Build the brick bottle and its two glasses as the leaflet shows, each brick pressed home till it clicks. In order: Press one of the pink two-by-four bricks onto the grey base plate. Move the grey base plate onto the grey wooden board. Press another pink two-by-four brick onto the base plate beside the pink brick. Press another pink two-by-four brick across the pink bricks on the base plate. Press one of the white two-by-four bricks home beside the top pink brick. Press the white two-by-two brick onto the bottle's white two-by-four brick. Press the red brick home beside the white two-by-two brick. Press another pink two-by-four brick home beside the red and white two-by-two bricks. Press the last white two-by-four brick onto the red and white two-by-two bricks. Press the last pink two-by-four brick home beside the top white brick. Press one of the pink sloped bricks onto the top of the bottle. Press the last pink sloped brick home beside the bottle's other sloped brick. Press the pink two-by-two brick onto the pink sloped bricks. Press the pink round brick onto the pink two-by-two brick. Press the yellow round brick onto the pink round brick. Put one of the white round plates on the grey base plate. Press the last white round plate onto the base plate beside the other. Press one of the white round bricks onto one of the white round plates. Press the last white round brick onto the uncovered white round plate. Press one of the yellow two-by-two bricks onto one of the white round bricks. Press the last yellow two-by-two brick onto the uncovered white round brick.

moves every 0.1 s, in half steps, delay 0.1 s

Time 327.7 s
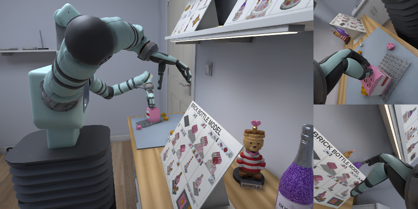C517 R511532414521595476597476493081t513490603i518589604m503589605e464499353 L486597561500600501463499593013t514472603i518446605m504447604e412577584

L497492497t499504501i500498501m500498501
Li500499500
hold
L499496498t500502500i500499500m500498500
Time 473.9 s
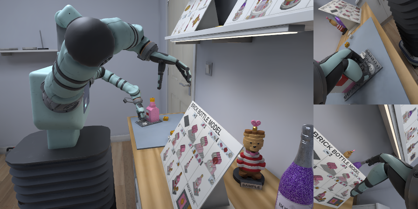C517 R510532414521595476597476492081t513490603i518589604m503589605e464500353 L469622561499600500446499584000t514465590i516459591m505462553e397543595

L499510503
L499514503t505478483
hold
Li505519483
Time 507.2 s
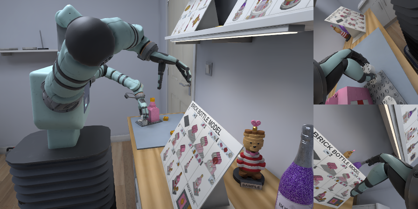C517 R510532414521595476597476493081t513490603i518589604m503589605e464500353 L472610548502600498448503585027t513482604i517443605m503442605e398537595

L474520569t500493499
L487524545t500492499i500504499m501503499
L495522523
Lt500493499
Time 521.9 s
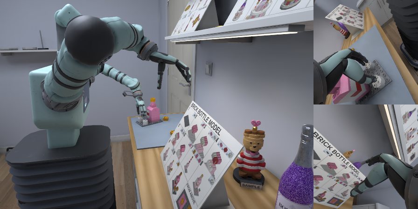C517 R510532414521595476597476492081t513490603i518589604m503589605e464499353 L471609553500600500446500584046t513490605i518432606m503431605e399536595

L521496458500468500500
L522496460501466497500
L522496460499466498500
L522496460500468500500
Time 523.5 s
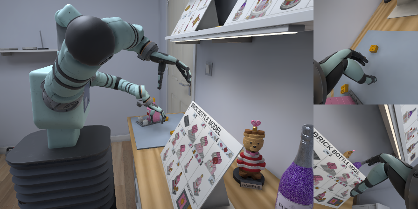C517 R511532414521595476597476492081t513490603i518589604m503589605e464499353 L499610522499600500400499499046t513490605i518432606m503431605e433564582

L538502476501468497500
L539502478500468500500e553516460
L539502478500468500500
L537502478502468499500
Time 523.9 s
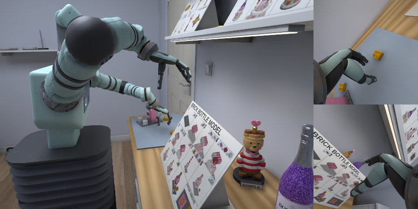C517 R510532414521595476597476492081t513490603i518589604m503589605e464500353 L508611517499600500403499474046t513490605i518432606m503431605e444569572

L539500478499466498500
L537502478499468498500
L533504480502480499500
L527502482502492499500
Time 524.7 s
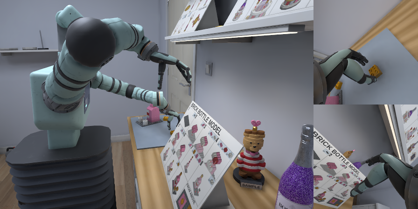C517 R511532414521595476597476492081t513490603i518589604m503589605e464500353 L520613510500600500413500451046t513490605i518432606m503431605e455571559

hold
L498498501
L499498503
hold
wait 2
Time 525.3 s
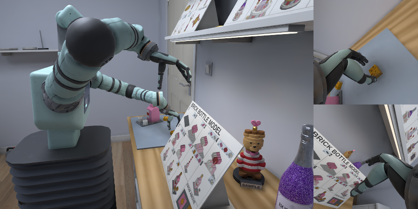C517 R511532414521595476597476492081t513490603i518589604m503589605e464500353 L521613511500600500413500451046t513490605i518432606m503431605e455571560

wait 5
L498508501
L499520503499502498500
L501528502497504499500
L501530502
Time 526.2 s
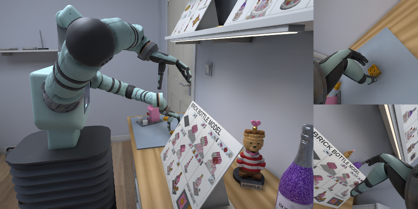C517 R511532414521595476597476492081t513490603i518589604m503589605e464500353 L521616511500600500412500452046t513490605i518432606m503431605e454573560

L500522500500502500500
L498512501
L496506501
hold
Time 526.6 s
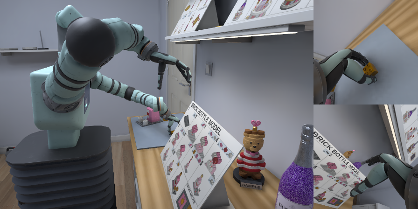C517 R511532414521595476597476492081t513490603i518589604m503589605e464500353 L521621511500600499412500453046t513490605i518432606m503431605e453575559

hold
hold
Lt500494500i500505500m500505500
hold
Lt500494500i500505500m500505500
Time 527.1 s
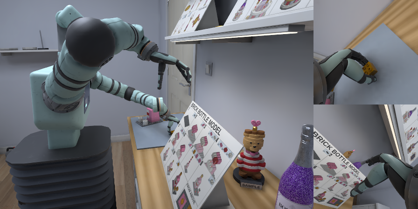C517 R511532414521595476597476492081t513490603i518589604m503589605e464500353 L521621511500600499412500453039t513486605i518435606m503435605e453575559

Lt500495500i500506500m500505500
Lt500498500i500503500m500503500
Lt501489498i500507499m500504499
Lt502478493i500514496m500507497
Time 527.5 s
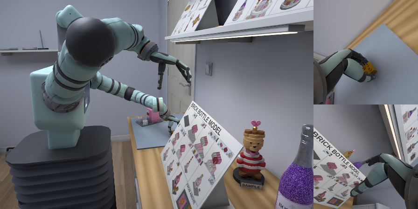C517 R511532414521595476597476492081t513490603i518589604m503589605e464500353 L521621511500600499412500453029t513481605i518440606m503439605e453575559

Lt502478493i500515496m500508498
Lt501482494i499514496
Lt501484496i499512497m500506499
Lt501486496i499511497
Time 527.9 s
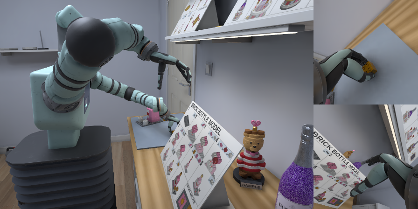C517 R511532414521595476597476492081t513490603i518589604m503589605e464500353 L521621511500600499412500453026t513480604i517441605m503440605e453575559

Lt501487497i500509498m500505499
Lt500490498i500507499m500503499
Lt500492499i500506499
Lt500493499i500505499
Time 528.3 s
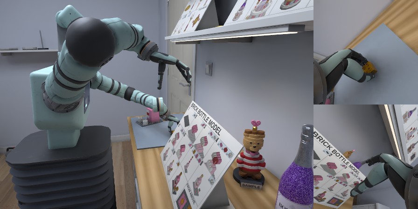C517 R511532414521595476597476492081t513490603i518589604m503589605e464500353 L521621511500600499412500453027t513481604i518441605m503440605e453575559

Lt500493499m500502499
Lt500494499i500504499
Li500503499
L496484501
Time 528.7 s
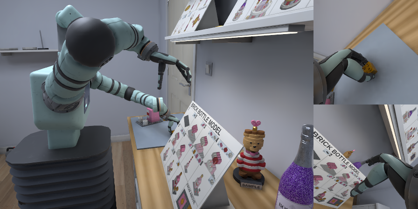C517 R511532414521595476597476492081t513490603i518589604m503589605e464500353 L521621511500600499412500453028t512481605i518441605m503440605e453575559

L492460503t501492498i500505499
L483448506500504500500t501491498i500506499
L470454511500512500500t501489498i500507499m501503500
L462468514500520500500t501487497i499508498m501504499
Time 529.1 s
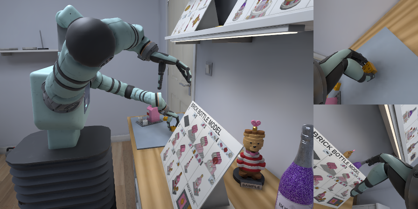C517 R511532414521595476597476492081t513490603i518589604m503589605e464500353 L518613512500600499410500457028t513481604i518441605m503440605e451572563

L460478514500528500500e471480544
L462486514500532500500t501489498m500504499
L466490517500532500500t501490498i500507499
L466492517500532500500
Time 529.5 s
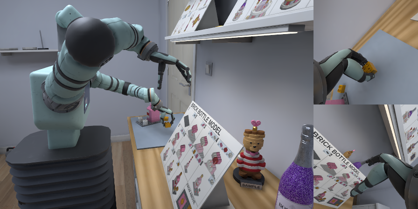C517 R510532414521595476597476492081t513490603i518589604m503589605e464500353 L511610515501600500403501475027t513480604i517441605m504440605e446569571

L465494515500532500500t501490498m500503499
L465492515500530500500t501491498i500506499
L466492517500530500500t501492499i500505499
L466492519500532500500t501493499i500504499m500502500
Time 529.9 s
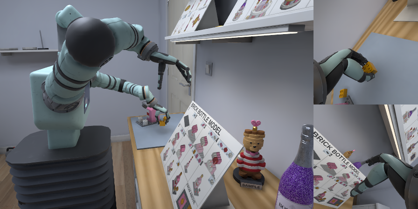C517 R511532414521595476597476492081t513490603i518589604m503589605e464500353 L502608519501600500400501502027t513481605i518441605m504440605e435564581

L466494517498532501500t500494499
L466496517498532501500t500494499
L467494520500532500500t500495499i499503499m500502499
L467494520500532500500t501496499
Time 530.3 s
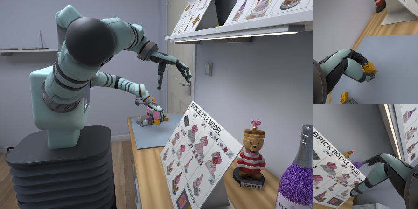C517 R510532414521595476597476493081t513490603i518589604m503589605e464500353 L495608523501600499404502526028t513481605i518441605m504440605e425559588

L467496520500532500500m500501499
L468496522501530502500t501493499i500504500m500502500
L470494523500530500500t500489498i500507499m500503500
L470494523498532501500t501485496i500510498m500505499
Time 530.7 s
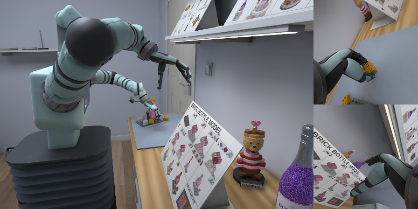C517 R510532414521595476597476492081t513490603i518589604m503589605e464500353 L488607528501600499413502548028t513481605i517441606m504440605e417551592

L471496525498532501500t500487497i500509498m500504499
L474496528500532500500t501490498i500506499m500503499
L477496530500532500500t500493499i500505499
L477498530500532500500t500494499i500504499m500502499
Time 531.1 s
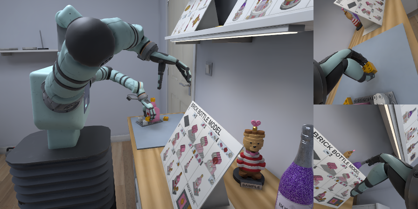C517 R510532414521595476597476492081t513490603i518589604m503589605e464500353 L483607534501600498427502568027t513480604i518441606m503440605e410544594

L476500528500532500500t500495499
L475502530500532500500t500496499i500503499m500501499
L475504537500528500500
L478506540500520500500t501493498i500504499m500502499
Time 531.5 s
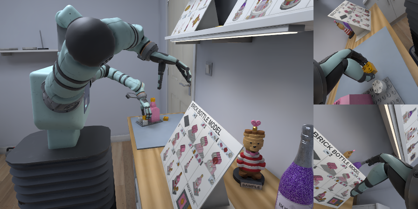C517 R511532414521595476597476493081t513490603i518589604m503589605e464500353 L478608541501600498444503583028t513481604i518441605m503440605e405541595

L488512536500510500500t501489498i500507499m500503500
L496512529t501484496i499510498m500505499
L498506513t501483496i499511498m500506499
Lt501485496m500505498
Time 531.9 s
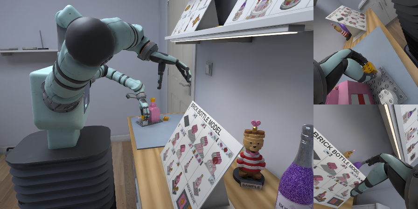C517 R510532414521595476597476493081t513490603i518589604m503589605e464500353 L476610548501600497448503585027t513480604i517441605m503441605e403541595

Lt501487497i500509498
Lt501489498i500507498m500503499
Lt501491498i500506498
Lt501492499i500505499
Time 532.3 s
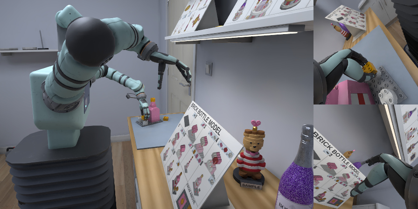C517 R510532414521595476597476493081t513490603i518589604m503589605e464500353 L476610547501600497448503585027t513481604i517441605m503441605e403541595

Lm500502500
L499496498
Lt500492498
Lt500494499i500505499
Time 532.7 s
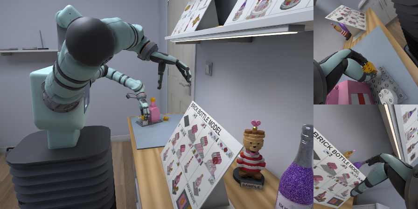C517 R510532414521595476597476492081t513490603i518589604m503589605e464500353 L476610547501600498448503585028t513480605i518441605m503440605e403541595

Lt500496499i500504499
Li500503499m500502499
hold
Lt500493499i500504499
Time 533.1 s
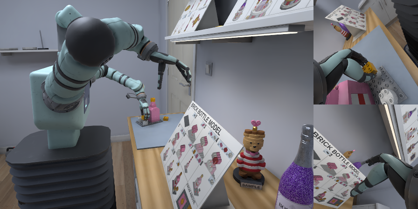C517 R510532414521595476597476493081t513490603i518589604m503589605e464500353 L476610547501600498448503585028t513481605i518441605m503440605e403541595

Lt500490498i500506499m501503499
Lt501487497i500508498m501504499
hold
L498500501m500504499
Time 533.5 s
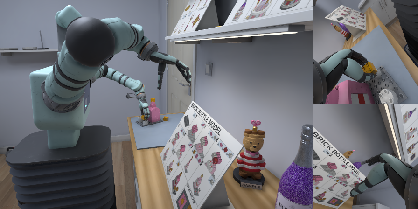C517 R510532414521595476597476492081t513490603i518589604m503589605e464500353 L476610547501600498448503585027t513480604i518441605m504440605e403541595

L501502502503502501500t501489498
L501504502i499507499
L501504502
hold
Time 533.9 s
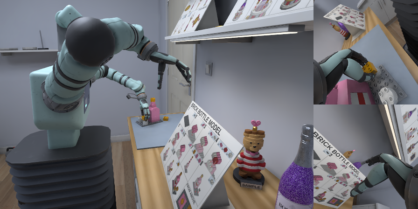C517 R511532414521595476597476493081t513490603i518589604m503589605e464500353 L477612548500600499448501586027t513481604i518441605m504440605e404542595

Lt501491498i500506499m500503499
Lt501492499i500505499
Lt501494499i500504499m500502500
hold
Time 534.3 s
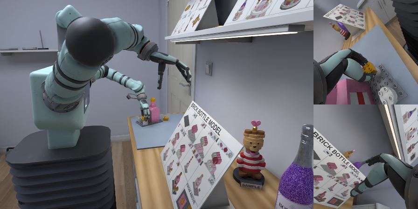C517 R510532414521595476597476493081t513490603i518589604m503589605e464500353 L477612548500600499448501586028t513481605i518441605m504440605e404542595

Lt501495499i500503499
Lm500502499
Lt500495499
Lt500493499i500504499
